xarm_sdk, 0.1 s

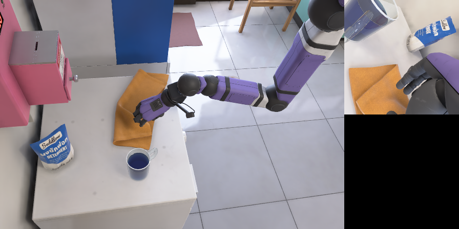R 455 -25 87, 16 -26 -95, 92 39 5, 38, tips 15 21 122, 21 74 123, 4 74 123, -12 75 119, -28 76 107. Base. Camera 533 587 1009, -15 -56 -81, -99 14 9
arm.set_servo_cartesian([455.4, -25.2, 87.3, 177.2, 17.6, 112.0])
arm.set_gripper_position(346)
arm.move_thumb(15.1, 21.0, 121.9)
arm.move_index(20.9, 73.9, 123.0)
arm.move_middle(4.0, 74.1, 122.9)
arm.move_ring(-12.4, 74.7, 119.3)
arm.move_little(-27.7, 75.8, 107.3)
base.move(0.0, 0.0, 0.0)

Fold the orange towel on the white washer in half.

arm.set_servo_cartesian([455.9, -28.7, 77.2, 178.7, 10.1, 105.8])
arm.set_gripper_position(350)
arm.move_thumb(15.1, 20.6, 122.6)
arm.move_index(20.9, 73.1, 123.0)
arm.move_ring(-12.3, 75.2, 119.1)
base.move(0.0, -0.3, 0.0)
